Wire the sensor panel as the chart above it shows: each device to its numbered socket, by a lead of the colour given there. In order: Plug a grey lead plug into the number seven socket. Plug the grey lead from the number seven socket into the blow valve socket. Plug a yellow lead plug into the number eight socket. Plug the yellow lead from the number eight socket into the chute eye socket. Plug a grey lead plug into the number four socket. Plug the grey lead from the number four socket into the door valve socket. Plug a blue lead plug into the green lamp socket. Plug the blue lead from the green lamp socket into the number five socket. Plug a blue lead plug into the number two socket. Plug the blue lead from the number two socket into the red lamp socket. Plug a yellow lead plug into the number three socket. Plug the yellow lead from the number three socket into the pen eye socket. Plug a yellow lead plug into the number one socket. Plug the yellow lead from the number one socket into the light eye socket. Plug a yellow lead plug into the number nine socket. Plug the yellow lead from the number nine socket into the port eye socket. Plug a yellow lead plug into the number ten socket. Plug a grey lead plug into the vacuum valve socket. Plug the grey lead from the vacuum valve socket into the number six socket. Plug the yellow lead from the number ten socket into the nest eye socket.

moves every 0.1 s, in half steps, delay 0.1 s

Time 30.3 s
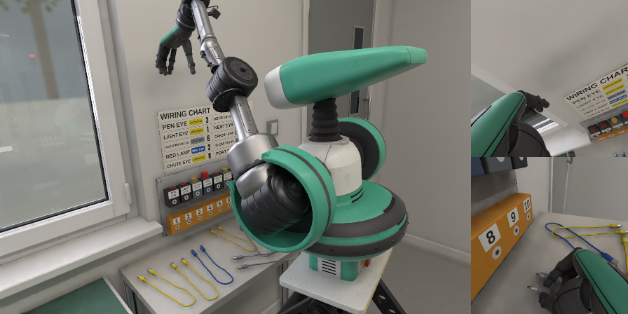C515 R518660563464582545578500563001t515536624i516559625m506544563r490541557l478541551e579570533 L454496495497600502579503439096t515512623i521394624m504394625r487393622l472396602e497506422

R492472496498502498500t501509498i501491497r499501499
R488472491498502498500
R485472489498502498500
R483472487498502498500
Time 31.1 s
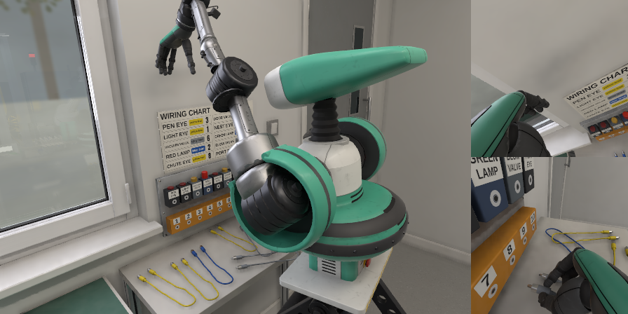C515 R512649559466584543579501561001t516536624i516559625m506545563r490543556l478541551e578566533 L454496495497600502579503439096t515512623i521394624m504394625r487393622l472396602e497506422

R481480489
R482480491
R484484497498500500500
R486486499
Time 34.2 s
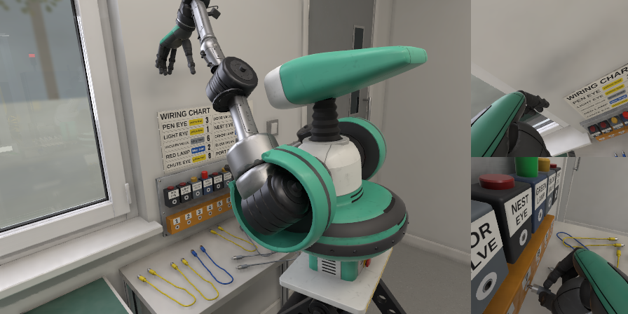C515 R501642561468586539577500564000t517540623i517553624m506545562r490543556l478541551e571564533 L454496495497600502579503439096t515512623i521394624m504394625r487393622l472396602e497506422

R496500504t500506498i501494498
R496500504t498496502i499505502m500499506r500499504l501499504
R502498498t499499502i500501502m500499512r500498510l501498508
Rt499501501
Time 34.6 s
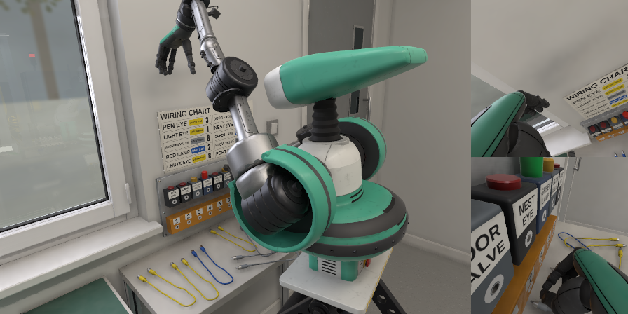C515 R500642562468586539576500564000t516540624i517555625m506544566r490542558l479541553e571564533 L454496495497600502579503439096t515512623i521394624m504394625r487393622l472396602e497506422

Rt500504500i500496500l500499505
R500500500t500503499i500498499
Rt500508497i501493497m500500499r500500499l500500499
R502506498t501514495i502487495m500500497r500500497l500500497
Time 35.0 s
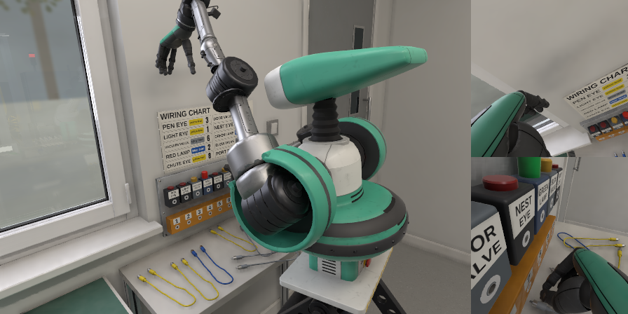C515 R501642562468586539577500564000t515541624i516554625m506544574r490541566l479539560e571564533 L454496495497600502579503439096t515512623i521394624m504394625r487393622l472396602e497506422

R504514496504502504500t502519492i504481492l501500497
R506522496506502506500t503520491i504479491m500500497r500500497l501501497
R508524496506502504500i504480491m500500497r500500497
R508524496506502504500m500500497l500500498
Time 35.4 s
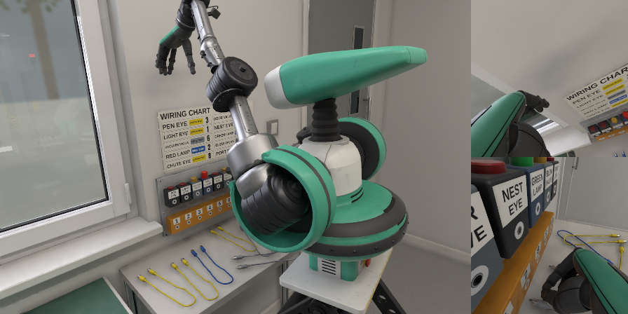C515 R502646562466584541577500564000t515543624i517552625m506544571r490541562l479540556e571565533 L454496495497600502579503439096t515512623i521394624m504394625r487393622l472396602e497506422

R506524498506500506500m500500497r500500497l500500498
R504518498504500504500m500500497l500500498
R504510498m500500497r500501497l500501498
Rm500500497r500501497l500501498
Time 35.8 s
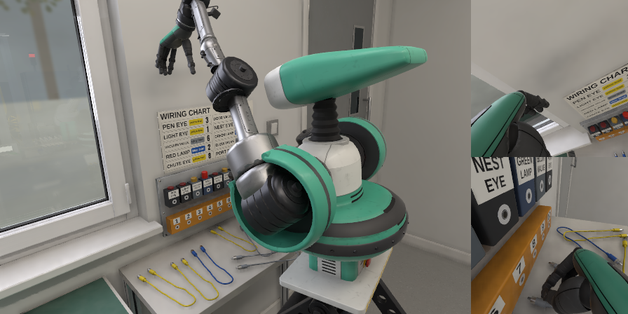C515 R503650561464582544578500563000t515544623i517552625m506544567r490541559l479540553e571568532 L454496495497600502579503439096t515512623i521394624m504394625r487393622l472396602e497506422

Rm500500497l500501498
Rm500501498r500501498
Rm500501498l500501499
Rt502518493i503482492
Rt502512496i502490496r500501500
Rt500490503i498514503m500500502r500500501
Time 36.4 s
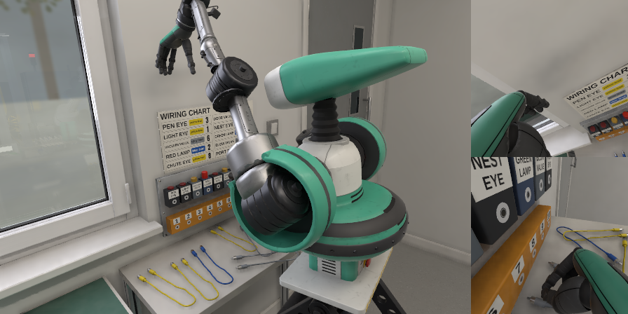C515 R503650561464582544578500563000t515544624i518552625m506545563r490542556l478542551e571568532 L454496495497600502579503439096t515512623i521394624m504394625r487393622l472396602e497506422

Rt499472504i497533503m500499506r500499504l501499502
Rt498450500i498547499m500499510r500497505l501498505
Rt501457498r500500506l500499505
Rt501470495i500523495m500500506r500500503l500499503
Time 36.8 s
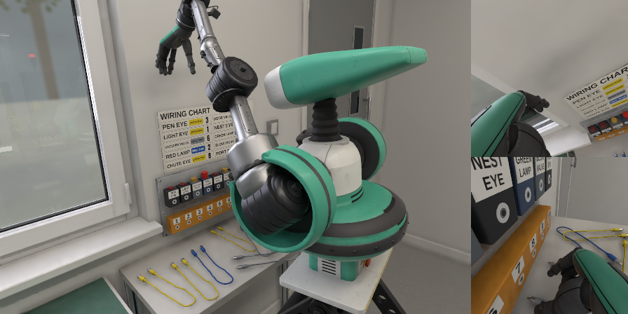C515 R503650561464582544578500563043t513509627i515590628m507544570r490540560l479540554e571568532 L454496495497600502579503439096t515512623i521394624m504394625r487393622l472396602e497506422

Rt501486497r500500502l500500502
Rr500500502l500500502
Rr500500502l500500502
Rr500500502l500500502
Rr500499502l500499502
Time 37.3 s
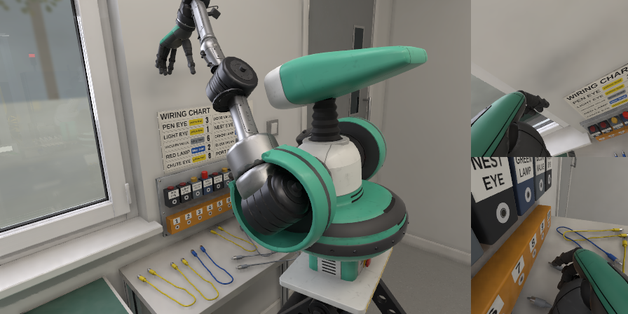C515 R503650561464582544578500563072t515488623i515605624m507544574r490541565l478540558e571568532 L454496495497600502579503439096t515512623i521394624m504394625r487393622l472396602e497506422

hold
Rr500500501
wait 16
R500502500t501505502i500489502
R498504502t501510501i500484500
R498508504t500511501i500484496
R498510504t500512500i500488489
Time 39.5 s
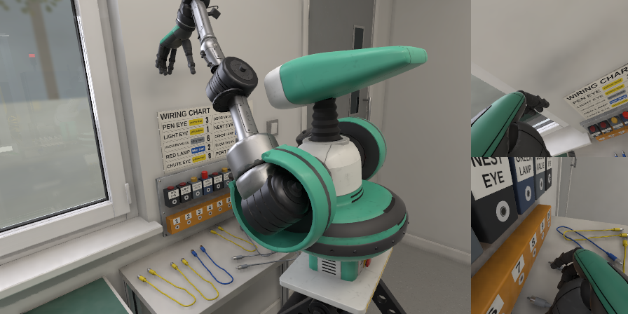C515 R503651561464582544578500563063t515491624i515595625m507544574r490540566l478539560e571568532 L454496495497600502579503439096t515512623i521394624m504394625r487393622l472396602e497506422

R498512502i501489484
R498514502502500502500t500504499i501489488
R498514504t500501497i501490493
R498514504t500505493i501490498
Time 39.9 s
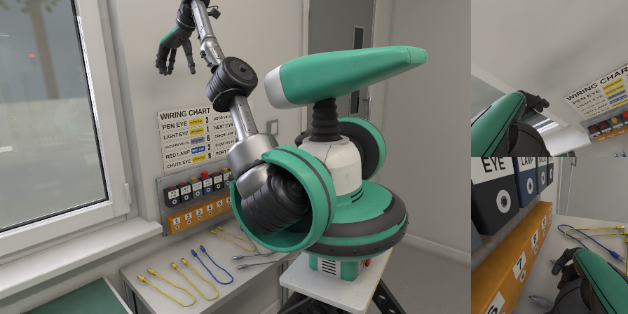C515 R502653562463582545578500563042t515504625i516578609m507544574r490540566l478539560e569570532 L454496495497600502579503439096t515512623i521394624m504394625r487393622l472396602e497506422

R496514504t501511485i501494499
R496514504t500511484i500496500
R496514502t500509488i500499500
R498512500t501509495
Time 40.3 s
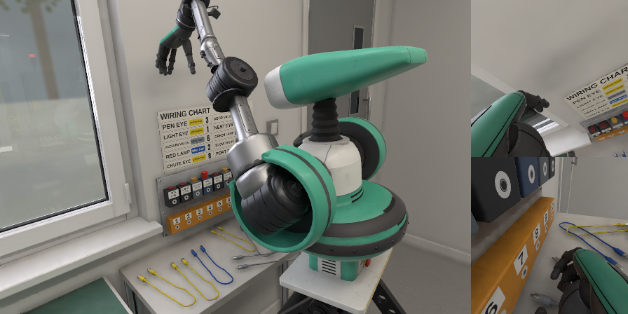C515 R501657563463581545578501563027t516515612i517569607m507544574r490540566l478539560e568571531 L454496495497600502579503439096t515512623i521394624m504394625r487393622l472396602e497506422

R498508502t501508499
R498504502t500501500i500496499m500500499r500500499l501500499
Ri500499500m499500500l501500500
R500500500t501503499
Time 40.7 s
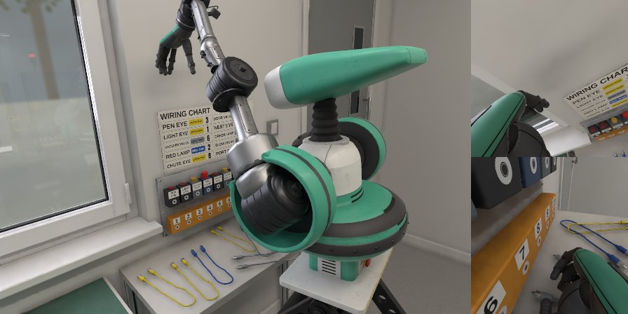C515 R501659564463581545578501563018t517523607i517568607m507544574r490540566l479539559e567572531 L454496495497600502579503439096t515512623i521394624m504394625r487393622l472396602e497506422

Rt501505498i501498499m500500499l500500499
Rt501502499i500501500m501500500l500500501
Rt500501500r500500501
R500500500m500500501l500500501
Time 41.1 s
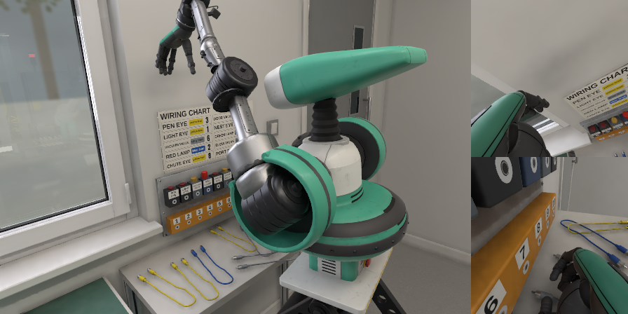C515 R501659564463581545578501563015t517525606i518566607m507544574r490540566l479539559e567573531 L454496495497600502579503439096t515512623i521394624m504394625r487393622l472396602e497506422

R500502502
R500504502498502498500
R500504502
R498506502498500498500
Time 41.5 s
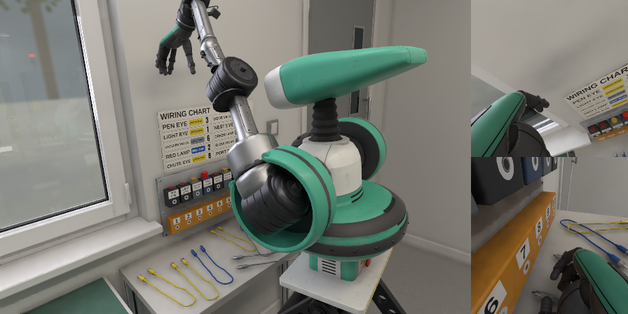C515 R501659564464582545578500562015t517526606i517568607m506544574r490540566l479539560e566573530 L454496495497600502579503439096t515512623i521394624m504394625r487393622l472396602e497506422

R498508502496500498500
R498510502496500498500
R498510502496500498500
R500510502
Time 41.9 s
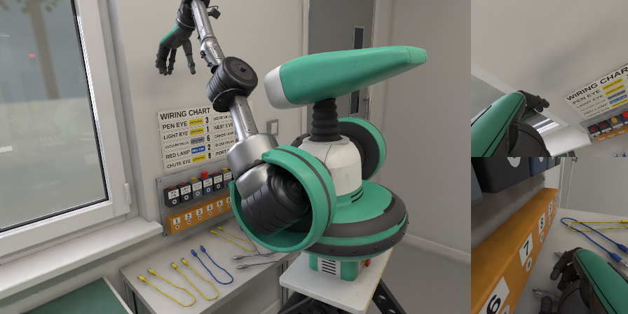C515 R500662565465584543578501562015t517526606i517568607m506544574r490540566l479539560e565574530 L454496495497600502579503439096t515512623i521394624m504394625r487393622l472396602e497506422

R500510502498500496500
R500510502496500496500
R500510500496500498500
R500510500
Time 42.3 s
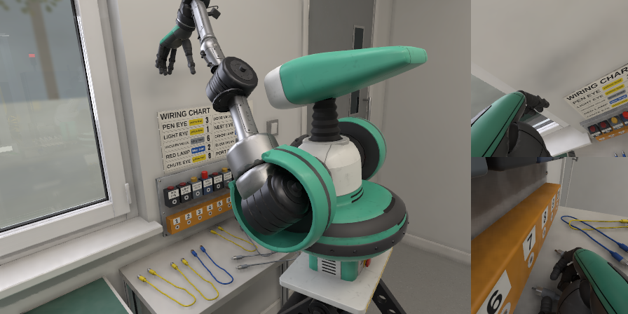C515 R500664565467585541578500562015t517526606i517568607m506544574r490540566l479539560e564575530 L454496495497600502579503439096t515512623i521394624m504394625r487393622l472396602e497506422

R500510498
R500510500
R500510500
R500508500
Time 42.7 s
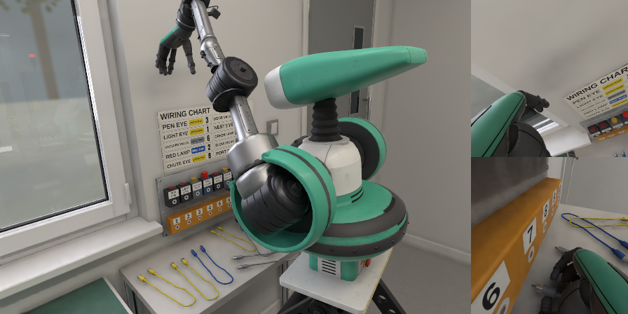C515 R500666565467586540578500562015t517526606i517568607m506544574r490540566l479539560e563576529 L454496495497600502579503439096t515512623i521394624m504394625r487393622l472396602e497506422

R500508500
R500508500
R502506498
R502504498
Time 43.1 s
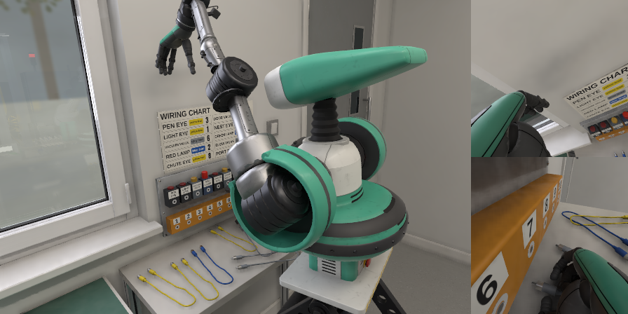C515 R500668565467586540578500562015t517526606i517568607m506544574r490540566l479539560e562577528 L454496495497600502579503439096t515512623i521394624m504394625r487393622l472396602e497506422

R500504500
hold
hold
hold
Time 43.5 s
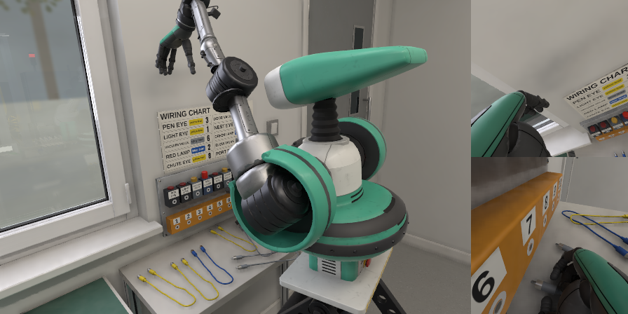C515 R500669565467586540578500562015t517526606i517568607m506544574r490540566l479539560e562577528 L454496495497600502579503439096t515512623i521394624m504394625r487393622l472396602e497506422

hold
hold
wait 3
R502500498
R504500496
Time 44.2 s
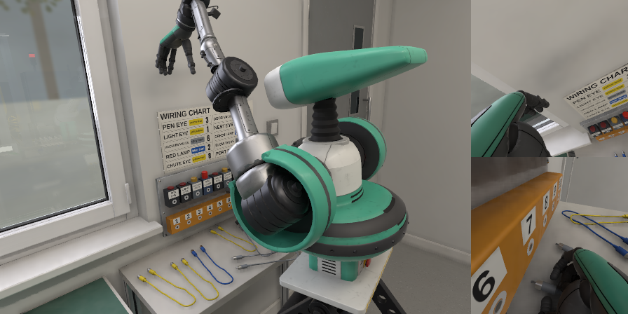C515 R500669565467586540578500562015t517526606i517568607m506544574r490540566l479539560e562577528 L454496495497600502579503439096t515512623i521394624m504394625r487393622l472396602e497506422

hold
hold
hold
R500500498
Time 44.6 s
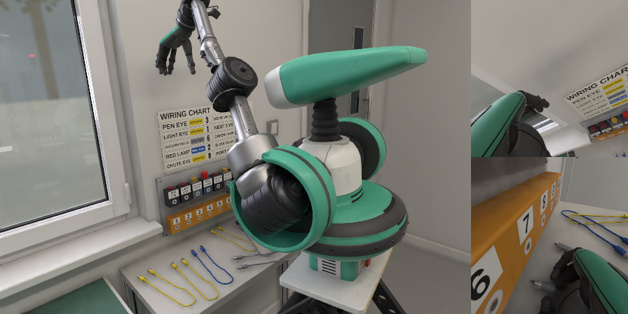C515 R501669564467586540578500562015t517526606i517568607m506544574r490540566l479539560e562577528 L454496495497600502579503439096t515512623i521394624m504394625r487393622l472396602e497506422

R500502498
R500504500
R500506500
R500500500
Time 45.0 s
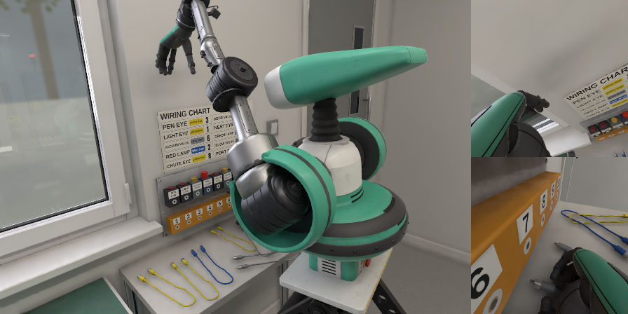C515 R501669564467585540578500562015t517526606i517568607m506544574r490540566l479539560e562577528 L454496495497600502579503439096t515512623i521394624m504394625r487393622l472396602e497506422

hold
hold
Rt500500501
hold
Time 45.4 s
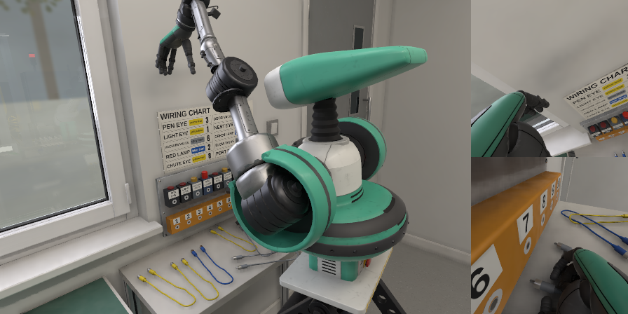C515 R501669564467586540578500562015t517526606i517568607m506544574r490540566l479539560e562577528 L454496495497600502579503439096t515512623i521394624m504394625r487393622l472396602e497506422

hold
R500500500
Rt500501500
Rt500505500i500495500
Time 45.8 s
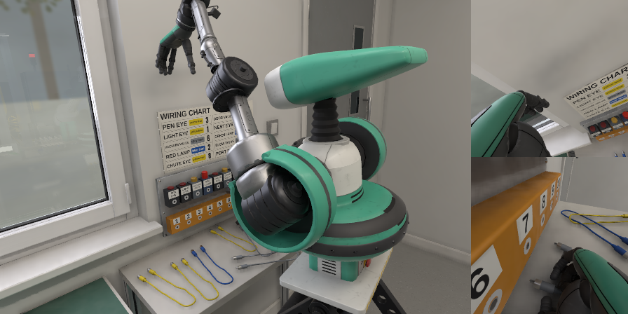C515 R501669564467586540578501562015t517526607i517568607m506544574r490540566l479539560e562577528 L454496495497600502579503439096t515512623i521394624m504394625r487393622l472396602e497506422

hold
hold
Ri501495500
Rt500501500i501495500
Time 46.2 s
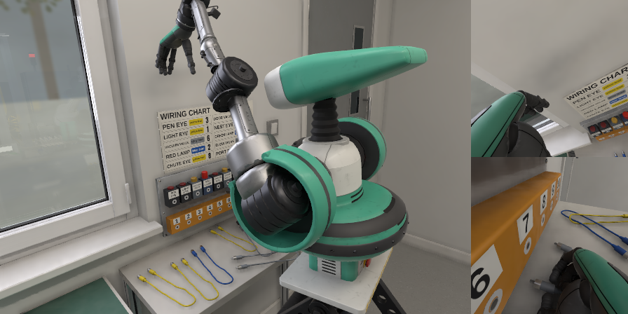C515 R501669564467586540578501562009t518530607i518564608m506544574r490540566l479539560e562577528 L454496495497600502579503439096t515512623i521394624m504394625r487393622l472396602e497506422

Rt500502500i501495500
Rt499503500i500495500
Rt499504500i500495500
Rt500501499i500498499r500500499
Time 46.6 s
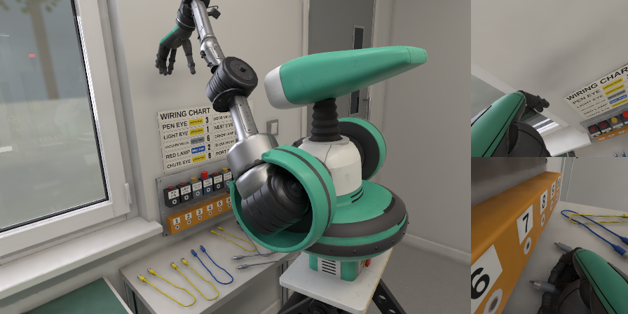C515 R501669564467586540578500562004t518532607i519559608m506544574r490540566l479539560e562577528 L454496495497600502579503439096t515512623i521394624m504394625r487393622l472396602e497506422

R500498500t500504498i501496498m500500498r500500498l500500498
R502494500t501507496i502493496m500500497r500500497
R502488498t500505498i501495498m500500497r500500497l501500497
R502486498t500503499i500497499m500500497r500500497
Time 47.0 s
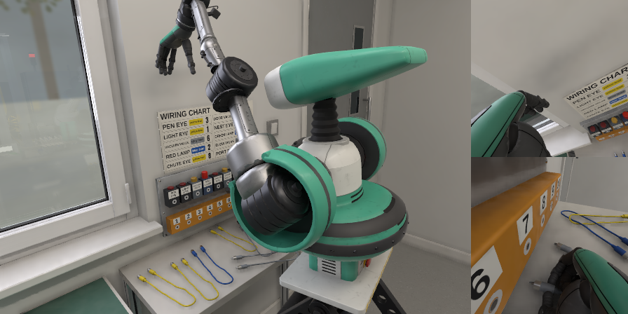C515 R501669564467586540578500562002t518533606i519557608m506544573r490540565l479539559e563577529 L454496495497600502579503439096t515512623i521394624m504394625r487393622l472396602e497506422

R502486498m500500497r500500497l501500497
R502488498m500500497r500500497
R502490498m500500497r500501498l500501498
hold
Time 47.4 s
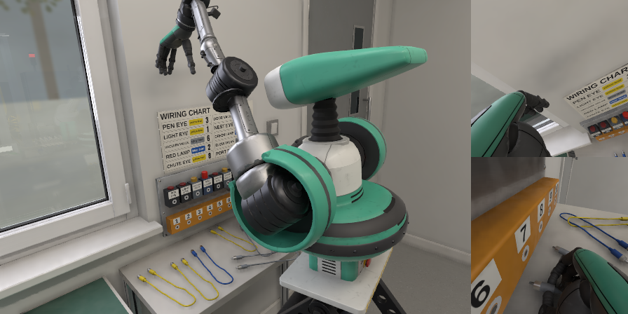C515 R502666564467586540578500562002t517533607i518558609m506544569r490540561l479539555e564576529 L454496495497600502579503439096t515512623i521394624m504394625r487393622l472396602e497506422

hold
R500500498
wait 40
Rt500505498i501494497r500501499
Rt501507497i502492496m500501498r500501498l500501498
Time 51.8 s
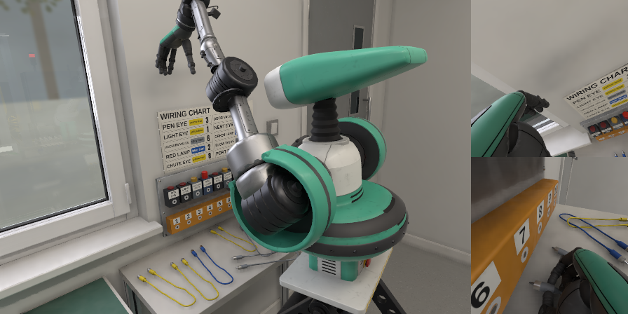C515 R502665564467586540578500562002t517533607i518558609m506544567r490541560l479540554e564575529 L454496495497600502579503439096t515512623i521394624m504394625r487393622l472396602e497506422

hold
Rt501508496m500500497r499501498
Ri501492496m500500498r499501498l500501498
hold
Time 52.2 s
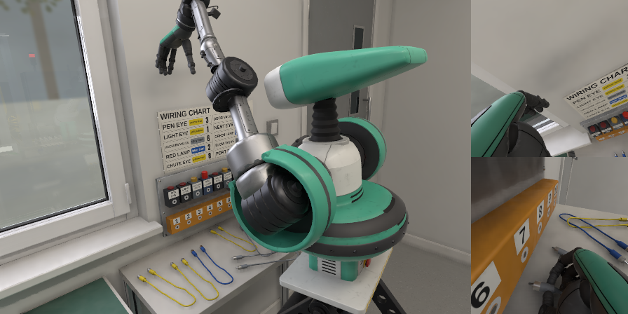C515 R502665564467586540578500562002t517533606i519557608m506545565r490542558l479541553e564575529 L454496495497600502579503439096t515512623i521394624m504394625r487393622l472396602e497506422

hold
hold
hold
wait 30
R504496498
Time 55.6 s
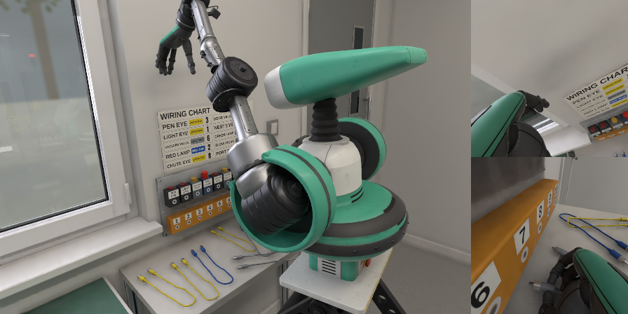C515 R502665564467586540578500562002t517534606i519557609m506545564r490542557l478542551e564575529 L454496495497600502579503439096t515512623i521394624m504394625r487393622l472396602e497506422

R506492494
R511488489
R515486485
R515482485
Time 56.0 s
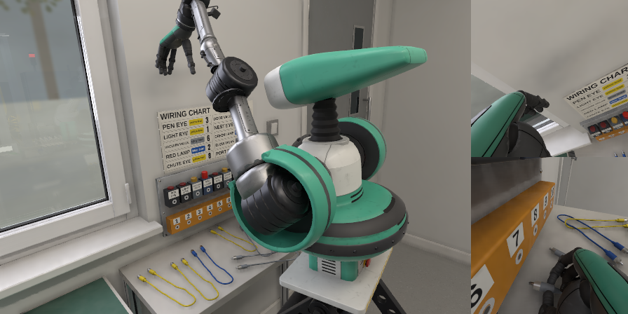C515 R503664562467586540578500562002t517534606i519557609m506545564r490542557l478542551e566574530 L454496495497600502579503439096t515512623i521394624m504394625r487393622l472396602e497506422

R513478489
R506474492496500502500
R500474496490500505500
R496470498485500509500
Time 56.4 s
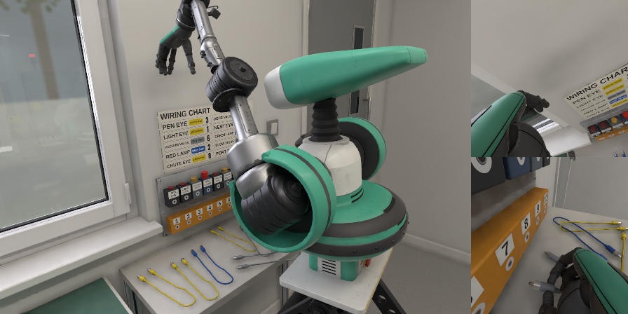C515 R506659560466586538578503562002t517534606i519557609m506545564r490542557l478542551e570572531 L454496495497600502579503439096t515512623i521394624m504394625r487393622l472396602e497506422

R496468496483500513500
R496468496481500513500t502508497m500500499r500501499
R496468498483500511500
R496474500490500507500
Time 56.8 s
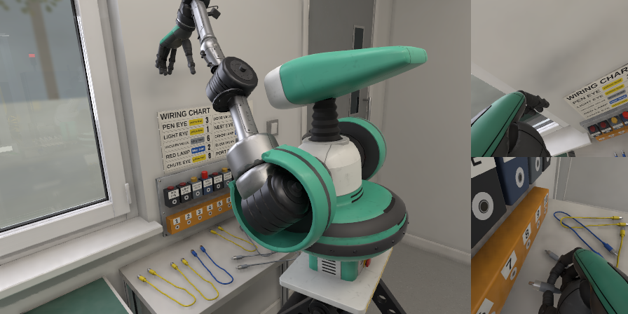C515 R504652558459587528577517561002t518534606i519557609m506545563r490543556l478542551e577568533 L454496495497600502579503439096t515512623i521394624m504394625r487393622l472396602e497506422

R496478502
R496482504
R496486504
hold
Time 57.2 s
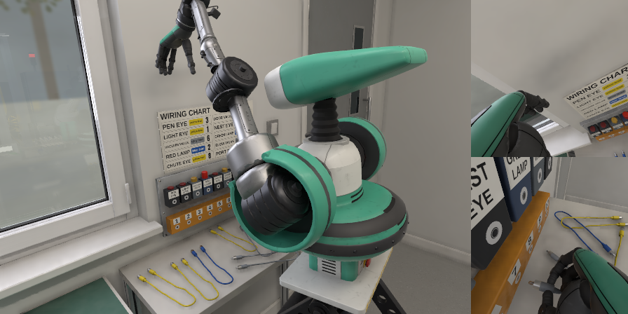C515 R503648559457587525577521560002t518534607i519557609m506545563r490543556l478542551e580566533 L454496495497600502579503439096t515512623i521394624m504394625r487393622l472396602e497506422

hold
hold
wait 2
R500500502
hold
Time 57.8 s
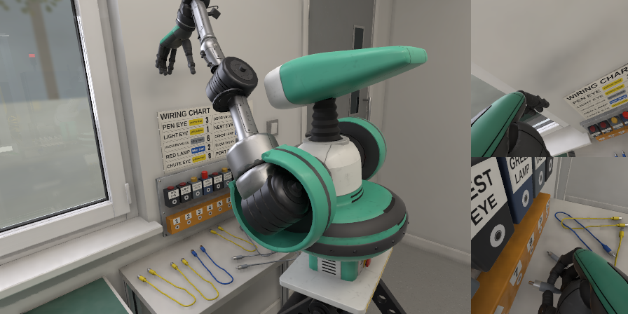C515 R503648559457587525577521560002t518534607i519557609m506545563r490543556l478542551e580566533 L454496495497600502579503439096t515512623i521394624m504394625r487393622l472396602e497506422

R500498502
hold
R498498502
R498498504
R498498504
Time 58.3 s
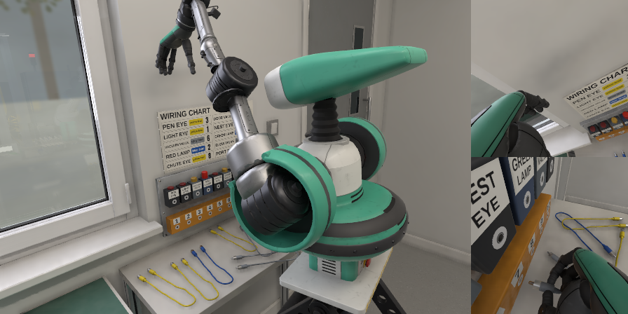C515 R503647560457587525577521560002t518534607i519557609m506545563r490543556l478542551e580566533 L454496495497600502579503439096t515512623i521394624m504394625r487393622l472396602e497506422

R498498502
R496498502
hold
R498500504
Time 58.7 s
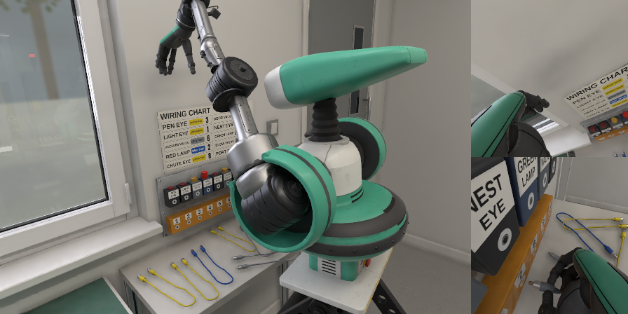C515 R502647560457587525577521560002t518534607i519557609m506545563r490543556l478542551e579565533 L454496495497600502579503439096t515512623i521394624m504394625r487393622l472396602e497506422

R498500504
R498498504
R498498504
R496498504
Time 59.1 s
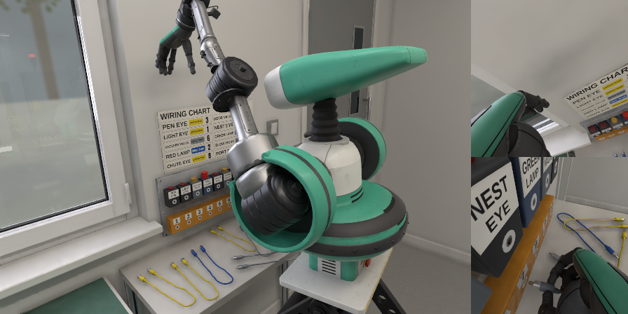C515 R502647561457587525577521560002t518534607i519557609m506545563r490543556l478542551e579566533 L454496495497600502579503439096t515512623i521394624m504394625r487393622l472396602e497506422

hold
R498500502
R498500504
R496500504
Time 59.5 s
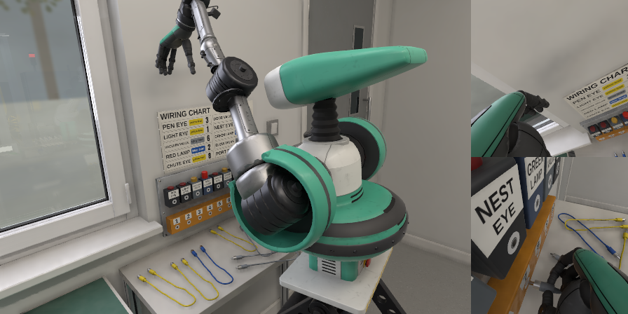C515 R501647562457587525577521560002t518534607i519557609m506545563r490543556l478542551e578566533 L454496495497600502579503439096t515512623i521394624m504394625r487393622l472396602e497506422

R496500504
hold
R498498504t502508496i501491495
Rt502510495i501490494
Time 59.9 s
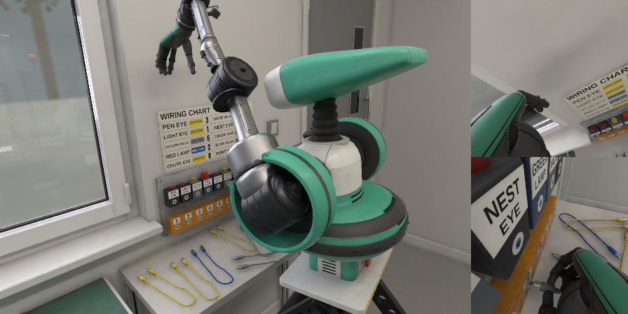C515 R500647562457587525577521560002t518534607i519557609m506545563r490543556l478542551e577566533 L454496495497600502579503439096t515512623i521394624m504394625r487393622l472396602e497506422

R500500500t502508496i501492495
Rt502509496i502491495
hold
hold
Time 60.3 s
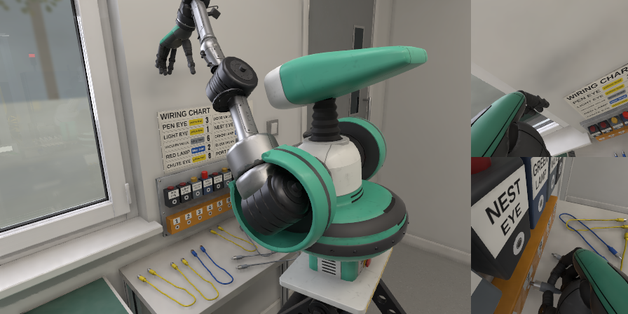C515 R500647562457587525577521561002t518534606i519557608m506545563r490543556l478542551e577566533 L454496495497600502579503439096t515512623i521394624m504394625r487393622l472396602e497506422

hold
hold
Rt502508496i501493496
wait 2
R498498502i501492495
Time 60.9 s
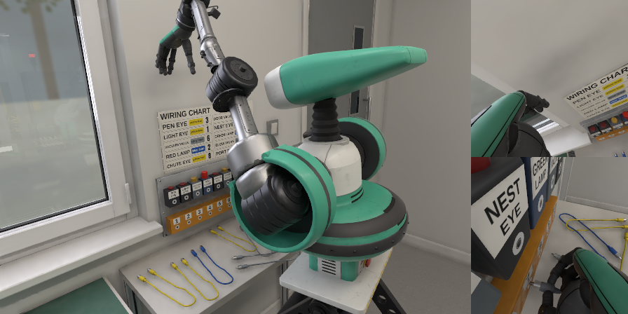C515 R500647562457587525577521560002t518534606i519557608m506545563r490543556l478542551e577566533 L454496495497600502579503439096t515512623i521394624m504394625r487393622l472396602e497506422

Rt502510495i502490494
R498498502t502512494i502489493
R498500504t502513493i502488493
R496500504t502515492i502486492
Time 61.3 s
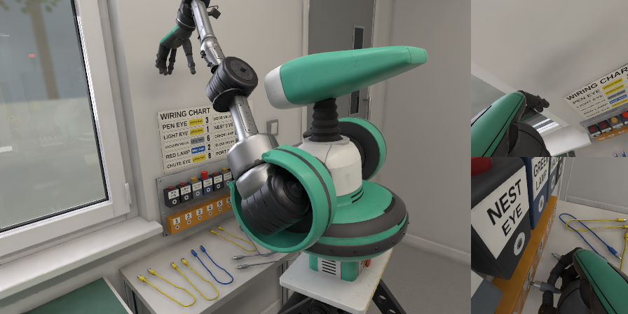C515 R500647563457587525577521561002t518534606i518557608m506545563r490543556l478542551e577566533 L454496495497600502579503439096t515512623i521394624m504394625r487393622l472396602e497506422

Rt503516492i503485491
R494498504i499484489
R496498504t503516491i501485490
Rt504516491
